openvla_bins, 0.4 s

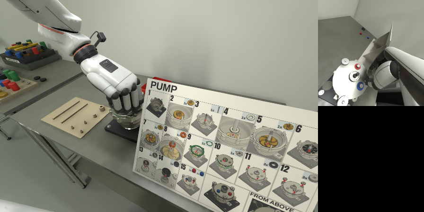R -106 13 500, 4 77 63, 92 22 -33, 17, tips 21 39 177, 21 93 178, 9 62 105, -14 57 93, -30 55 84. Camera 1321, -5 -77 -63

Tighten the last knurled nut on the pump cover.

128 128 128 126 92 98 32 128 128 128 128 129 129 128 128 128 128 128 128 128 128 128
